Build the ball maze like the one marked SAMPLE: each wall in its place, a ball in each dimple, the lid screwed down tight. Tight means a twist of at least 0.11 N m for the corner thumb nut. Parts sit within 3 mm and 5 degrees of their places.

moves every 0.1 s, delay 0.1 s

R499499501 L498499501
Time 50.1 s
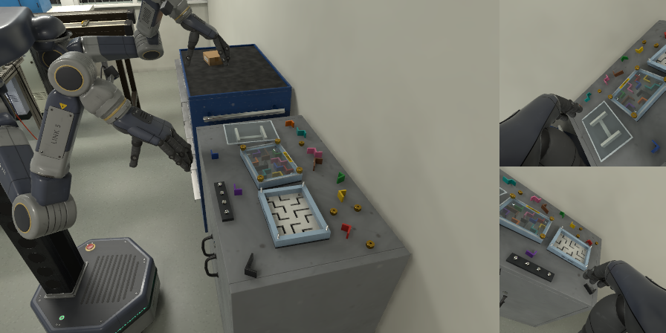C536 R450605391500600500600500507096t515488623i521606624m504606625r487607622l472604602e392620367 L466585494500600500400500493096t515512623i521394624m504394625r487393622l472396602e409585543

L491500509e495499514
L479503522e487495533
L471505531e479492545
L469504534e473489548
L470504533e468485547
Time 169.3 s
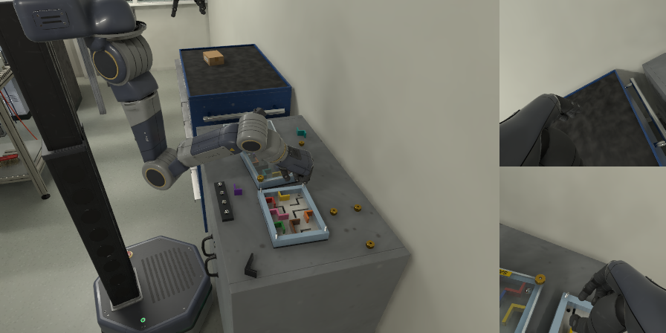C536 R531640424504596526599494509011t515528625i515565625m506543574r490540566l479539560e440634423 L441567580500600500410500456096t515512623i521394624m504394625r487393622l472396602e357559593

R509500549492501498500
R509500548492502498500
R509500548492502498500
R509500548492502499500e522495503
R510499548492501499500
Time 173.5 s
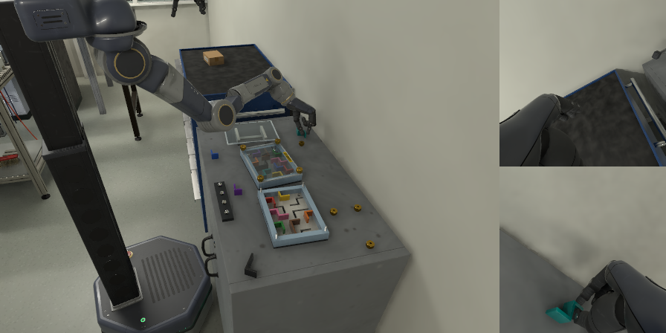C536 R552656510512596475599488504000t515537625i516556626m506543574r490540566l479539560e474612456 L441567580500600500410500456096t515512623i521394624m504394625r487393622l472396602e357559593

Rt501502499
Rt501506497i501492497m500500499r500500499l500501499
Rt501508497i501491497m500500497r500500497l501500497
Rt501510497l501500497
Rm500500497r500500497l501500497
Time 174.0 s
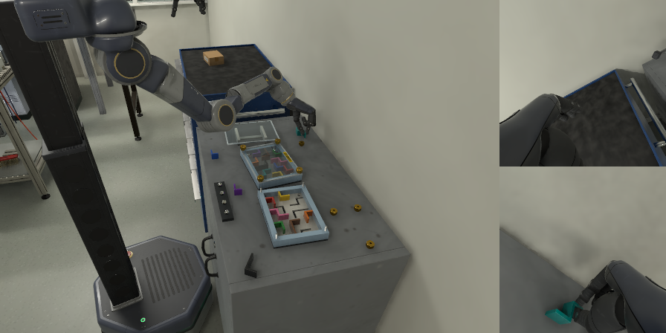C536 R552656510512596475599488504000t515538624i516554626m506543571r490540563l479539557e474612456 L441567580500600500410500456096t515512623i521394624m504394625r487393622l472396602e357559593

R499495499t501508498m500500497r500500497l500500497
R500491499i502491497m500500497
R500488498m500500497r500500497l500500498
R499485497
R498480494500498500500m500500497r500501498l500501499
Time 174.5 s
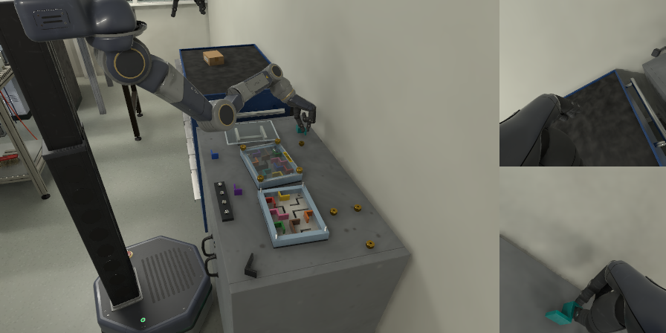C536 R552651510512596475599488504000t515538625i517553626m506544567r490540559l479539554e475612456 L441567580500600500410500456096t515512623i521394624m504394625r487393622l472396602e357559593

R497476490500495500500
R496476481500491500500e501510478
R495479472500487500500m500501499r499501499l500501499 L499499498
R494487468500484500500
R493493468500483501500
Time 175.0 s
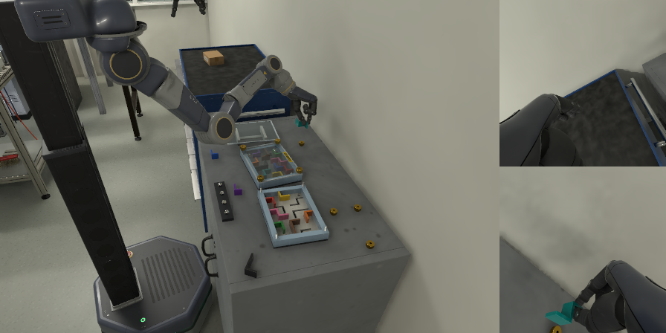C536 R550641501517596478597488520000t515538625i517553626m506544565r490541558l479541553e474617447 L441567580500600500410500456096t515512623i521394624m504394625r487393622l472396602e357559593

R493497468499483501500
R494498468500483500500
R494500467500483500500
R494500467500483500500
R494501467500483500500
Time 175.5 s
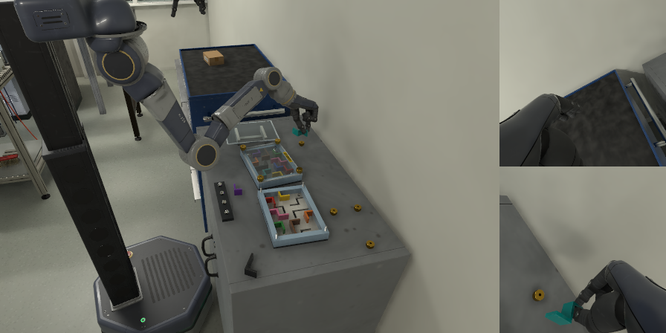C536 R547640482523596485584488553000t515538625i517553626m506545564r490542558l478541552e462627428 L441567580500600500410500456096t515512623i521394624m504394625r487393622l472396602e357559593

R494501467500483500500
R494501468499483500500
R494501468499483500500
R494500468500483501500
R494499467500483501500
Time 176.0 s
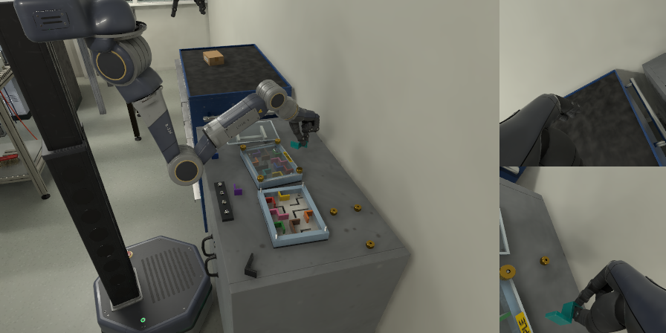C536 R544640467527596491565489575000t515538625i517553626m506545564r490542558l478541552e455630422 L441567580500600500410500456096t515512623i521394624m504394625r487393622l472396602e357559593

R493499467500483500500
R492500468500483500500t502509497r500501499
R493501468500483500500
R495500467499483500500
R494499467499483501500
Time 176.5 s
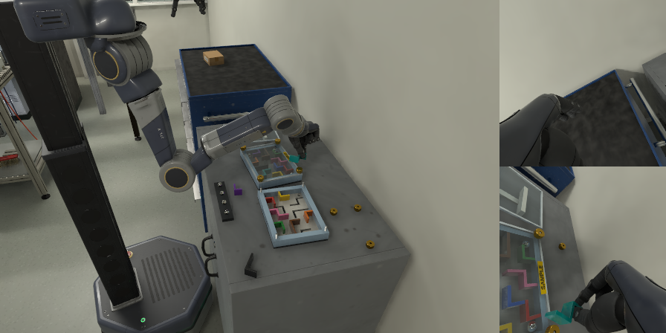C536 R540640448529596501535489593000t515538625i517553626m506545564r490542557l478541552e453630414 L441567580500600500410500456096t515512623i521394624m504394625r487393622l472396602e357559593

R493499467500483501500
R494499467500483500500
R494500468500483500500
R495501468500483501500e511488480
R495503468499483501500
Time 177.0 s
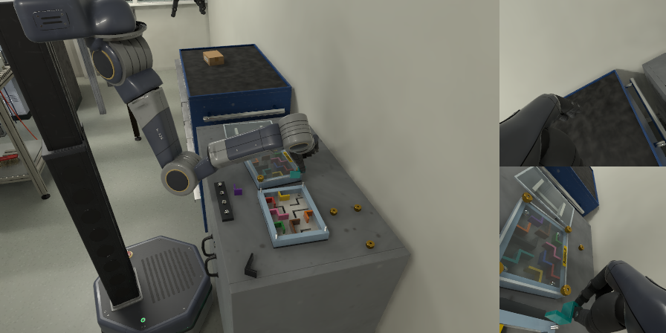C536 R537640433527596509506489599000t515538625i517553626m506545564r490542557l478541552e457627408 L441567580500600500410500456096t515512623i521394624m504394625r487393622l472396602e357559593

R495508470499485500500
R495513476500488500500
R497513487500493500500
R499511496
R499507500
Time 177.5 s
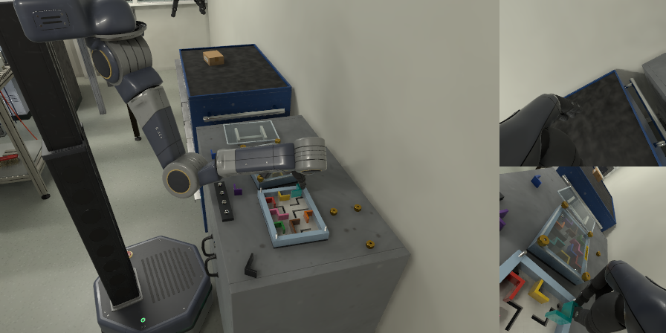C536 R536646421524596515485489598000t515538625i517553626m506545564r490542557l478541552e461622401 L441567580500600500410500456096t515512623i521394624m504394625r487393622l472396602e357559593

hold
hold
hold
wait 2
R499499501
hold
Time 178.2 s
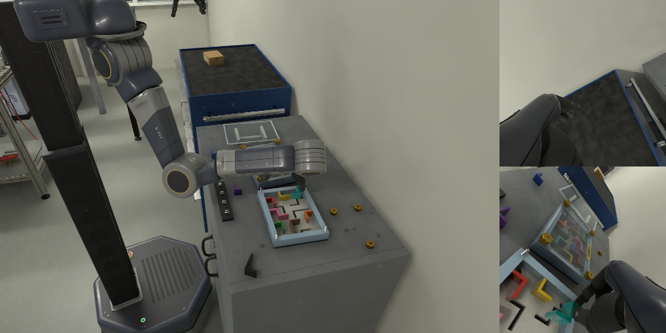C536 R536647421524596514485489598000t515538625i517553626m506545564r490542557l478541552e460622401 L441567580500600500410500456096t515512623i521394624m504394625r487393622l472396602e357559593

hold
hold
R499502499500503502500
R499505498501505503500
R499507499
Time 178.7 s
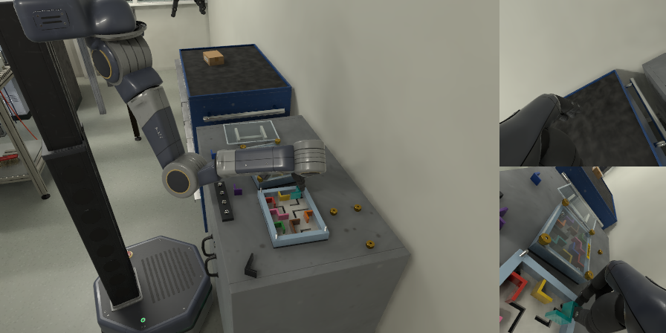C536 R535648421522596514489488599000t515538625i517553626m506545564r490542557l478541552e460623402 L441567580500600500410500456096t515512623i521394624m504394625r487393622l472396602e357559593

R499507499
R499508500
R500508500
R500505499
R499503499
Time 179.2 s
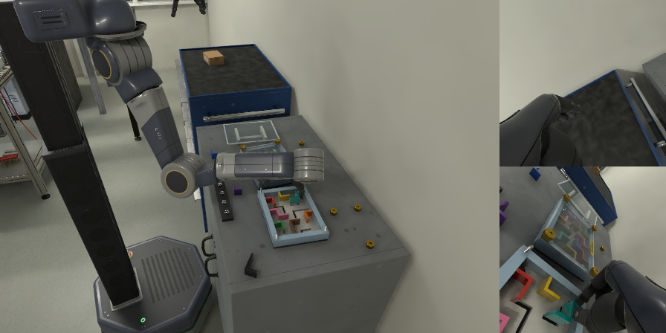C536 R536652421522597514490488599000t515538625i517553626m506545564r490542557l478541552e459623402 L441567580500600500410500456096t515512623i521394624m504394625r487393622l472396602e357559593

Rt503509497i500492497
R499500500
hold
hold
R500500500500499499500
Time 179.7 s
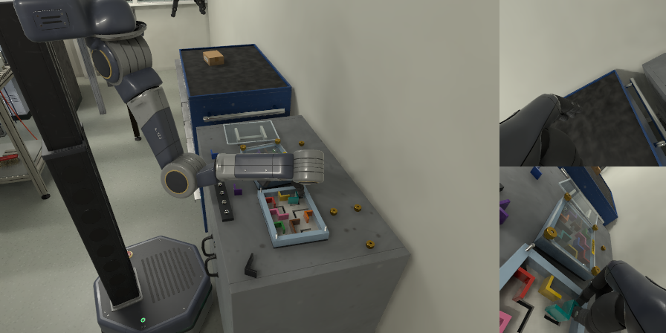C536 R536653421522596514490488599000t516539624i516554626m506545564r490542557l478541552e459623402 L441567580500600500410500456096t515512623i521394624m504394625r487393622l472396602e357559593

R500500500500498499500
R500500500500498499500
hold
R499499499
Rt501508497
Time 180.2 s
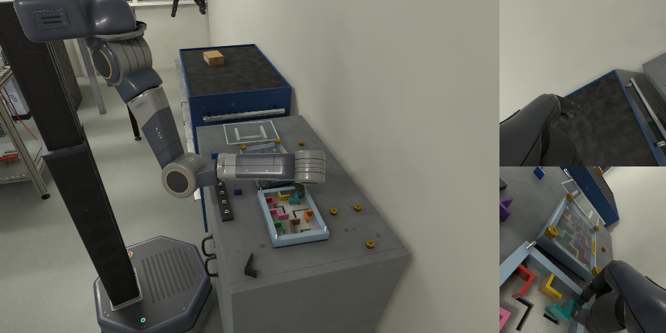C536 R536653421523596514487488598000t516538624i516554626m506545564r490542557l478541552e459623402 L441567580500600500410500456096t515512623i521394624m504394625r487393622l472396602e357559593

hold
hold
R499500500499498500500
R499500500498495499500
R499499499498494499500
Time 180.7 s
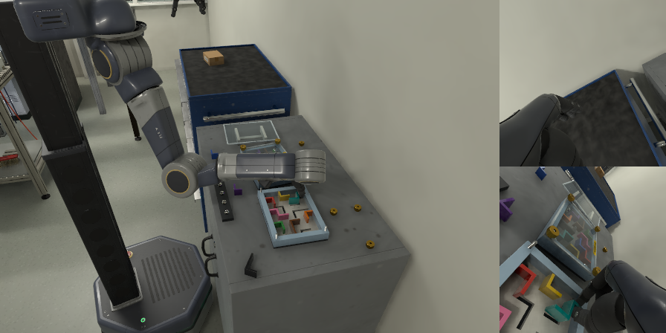C536 R536653421523596514484490598000t516538624i516554626m506545564r490542557l478541552e460623402 L441567580500600500410500456096t515512623i521394624m504394625r487393622l472396602e357559593

R498499499499494499500
R498499500499494499500
R498499500499495499500
R499499499499497500500
Rt500508498
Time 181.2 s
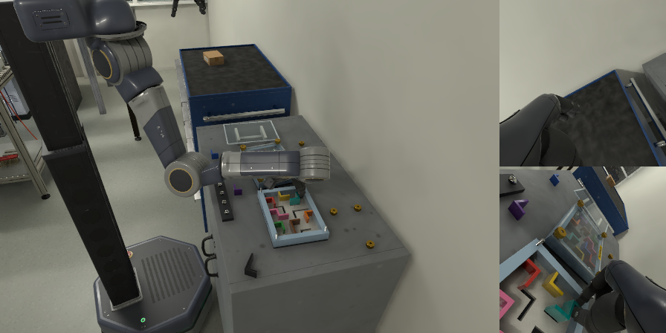C536 R535653421523596514475492596000t516538624i516554626m506545564r490542557l478541552e462622401 L441567580500600500410500456096t515512623i521394624m504394625r487393622l472396602e357559593

R499500500
hold
hold
hold
R500499500500503500500
R501500500500505500500
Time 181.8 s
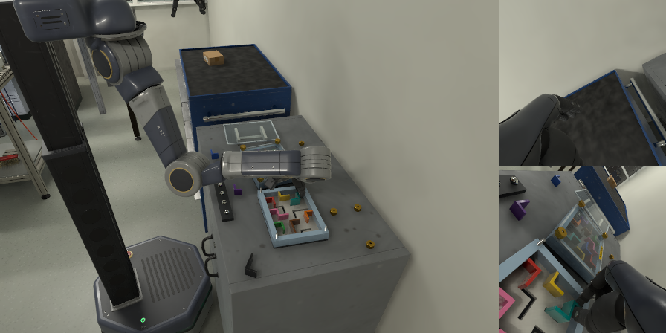C536 R536653421523596514475492596000t515538625i516554626m506545564r490542557l478541552e462622401 L441567580500600500410500456096t515512623i521394624m504394625r487393622l472396602e357559593

R501500500500504500500
hold
R499500500
R499501500
R500502500
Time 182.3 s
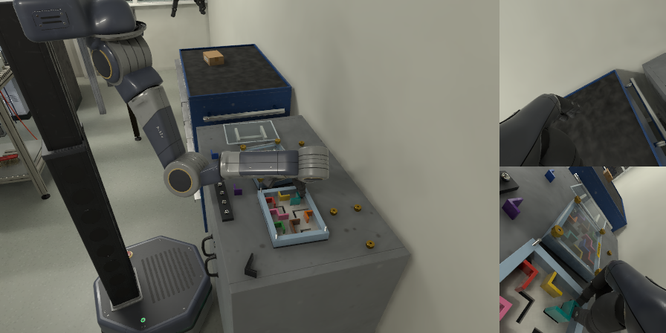C536 R536653421523596513479492598000t516538625i516554626m506545564r490542557l478541552e461622402 L441567580500600500410500456096t515512623i521394624m504394625r487393622l472396602e357559593

R500502499
hold
hold
R500500500
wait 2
R499500500
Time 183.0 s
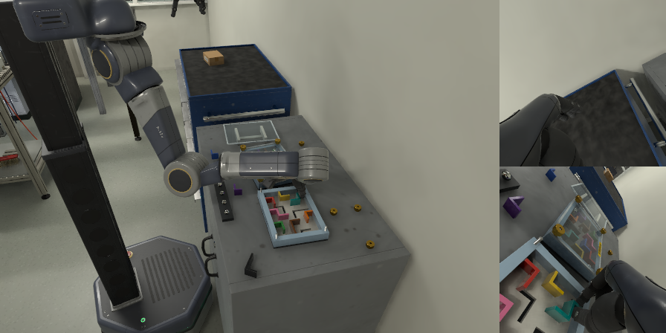C536 R536654421523596513479492598000t516538625i516554626m506545564r490542557l478541552e461622402 L441567580500600500410500456096t515512623i521394624m504394625r487393622l472396602e357559593

R499501499
R499502499
R499501499501499500500
hold
R499500500
hold
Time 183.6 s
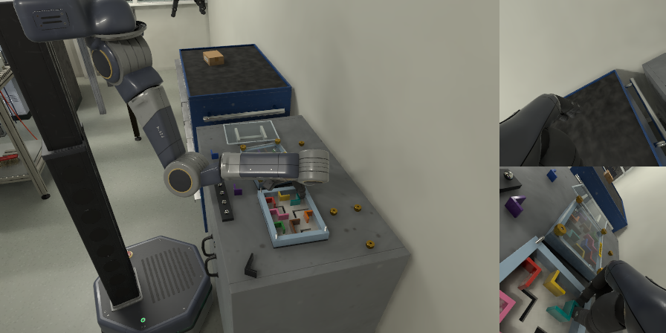C536 R536654421523596514478491597000t516538625i516554626m506545564r490542557l478541552e461622402 L441567580500600500410500456096t515512623i521394624m504394625r487393622l472396602e357559593

hold
Rt500504499i501496499
Rt501500500i500499500
Rt500498500i500501500
Rt500497500i500502500
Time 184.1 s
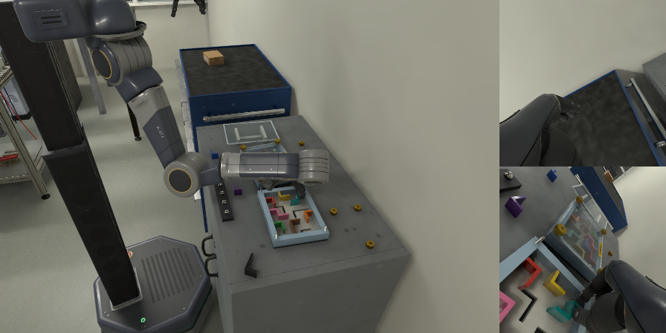C536 R536654421523596514478491597000t516538625i516554626m506545564r490542557l478541552e461622402 L441567580500600500410500456096t515512623i521394624m504394625r487393622l472396602e357559593

Rt500496500i500504500
Rt500496500i499506500m500500502r500500502l500500502
Rt500499500m500499505
Rm500500504r500498506l501497503
Ri500502500m500501504l501498503
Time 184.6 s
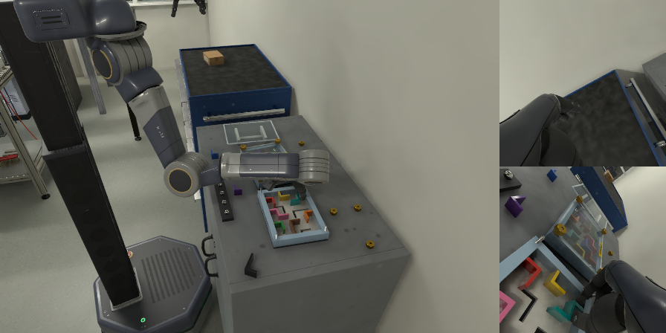C536 R536655421523596514478491597003t515533625i516558626m506544567r490542559l478541554e461622402 L441567580500600500410500456096t515512623i521394624m504394625r487393622l472396602e357559593

Ri500502500m500501503r500500503l501499503
Rr500500502l500500502
Ri499503500m500500502r500500502l500500502
Rl500500502
Rm500500501r500500502
Ri499504501m500499501
R499498500l500500501
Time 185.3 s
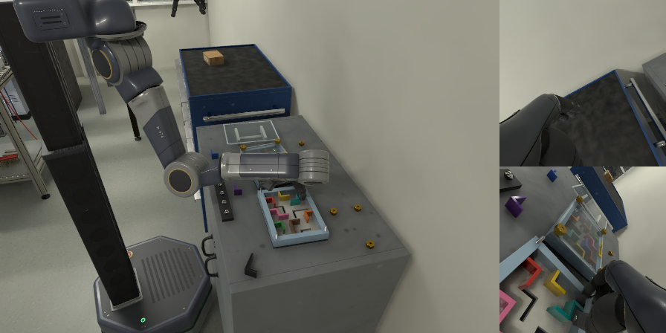C536 R536655421523596514478491597003t516534625i516559625m507545572r490541566l479539559e461622402 L441567580500600500410500456096t515512623i521394624m504394625r487393622l472396602e357559593

R499494500i499504501m500499501
R498489500m500499501
R498484500
R496480502i500500501
R492477506500500501500i500498500
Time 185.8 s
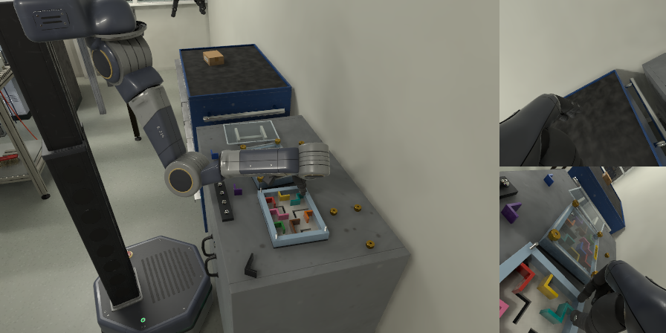C536 R536649421523596513478492597004t516534625i515562626m507543574r490541566l478539560e462622401 L441567580500600500410500456096t515512623i521394624m504394625r487393622l472396602e357559593

R484477512500501502500t500495500i500503500
R474481520500501503500i500504499
R467488525499500504500e482511505
R464495528499500504500e478511504
R464499528500501504500e477513510
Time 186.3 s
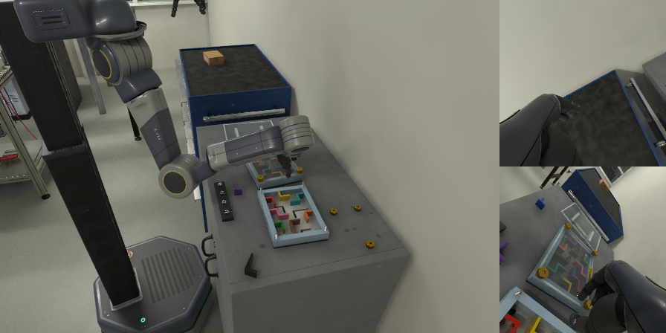C536 R523640431519598512480492598010t515529625i515565625m507543574r490541566l478539560e457625403 L441567580500600500410500456096t515512623i521394624m504394625r487393622l472396602e357559593

R465501528500501504500e478513515
R465501529500500505500
R464500529500500505500
R463499529500501504500
R464499528500501504500
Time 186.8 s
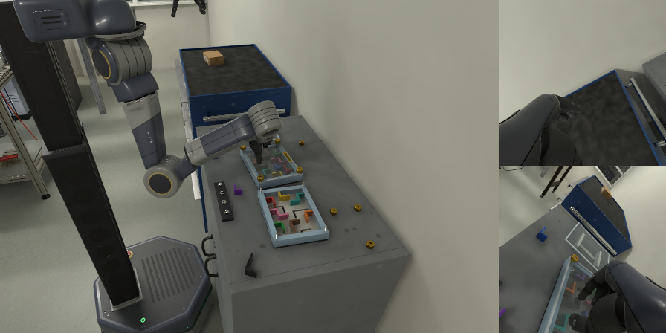C536 R503640448511599511482491598010t515529625i515565625m507543574r490541566l478539560e444632411 L441567580500600500410500456096t515512623i521394624m504394625r487393622l472396602e357559593

R465499527500500505500
R465499528500500505500
R464500528500501504500
R463502529500501504500
R465506528500501504500
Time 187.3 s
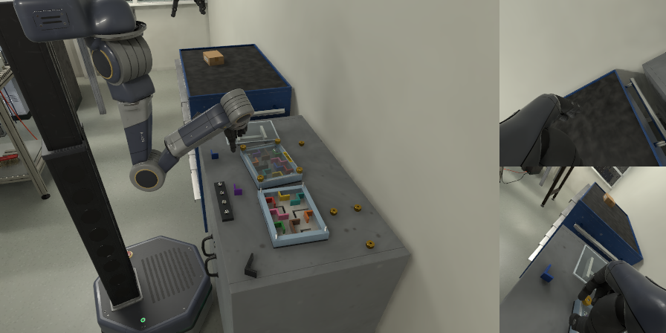C536 R484640464504599510484490598010t515529625i515565625m507543574r490541566l478539560e431635422 L441567580500600500410500456096t515512623i521394624m504394625r487393622l472396602e357559593

R467512525500500504500
R474518519500500503500
R484522512
R492520505500500501500
R497515500
